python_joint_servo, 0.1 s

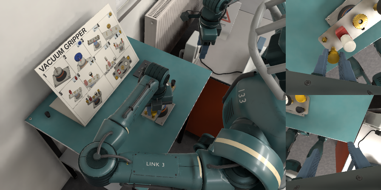R joints 109 53 -89 127 -71 96 -139, 335 -179 222, 0 1 -100, 57 -82 0, 60. L joints 92 38 -91 123 92 -89 -141, 353 104 124, 0 -1 -100, -72 -70 1, 22. Torso joints 372. Base. Camera 121 498 892, 33 -46 -82, -81 -59 1
right.servo_j([1.899, 0.920, -1.550, 2.220, -1.240, 1.668, -2.430])
right.gripper.move(0.060)
left.servo_j([1.610, 0.658, -1.594, 2.143, 1.600, -1.548, -2.457])
left.gripper.move(0.022)
torso.move(0.372)
base.move(0.000, 0.000, 0.000)

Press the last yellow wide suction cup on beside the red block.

left.servo_j([1.604, 0.659, -1.598, 2.144, 1.593, -1.545, -2.457])
left.gripper.move(0.014)
